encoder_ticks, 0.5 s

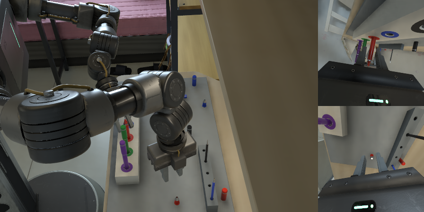R joints 127 50 -136 99 -70 20 -148, 506 -444 999, 0 1 -100, 98 21 0, 30. L joints 71 0 -83 107 -37 -34 90, 415 -240 994, 20 -85 -49, 97 23 0, 26. Torso joints 720. Base. Camera 382 -942 1742, 14 70 -70, 97 -24 -4
3494,2614,497,3178,1250,2280,360,30,2860,2051,1106,3267,1622,1661,3077,26,720,0,0,2048

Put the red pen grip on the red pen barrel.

3444,2657,526,3125,1231,2243,381,30,2860,2051,1107,3267,1622,1662,3077,26,720,0,0,2048
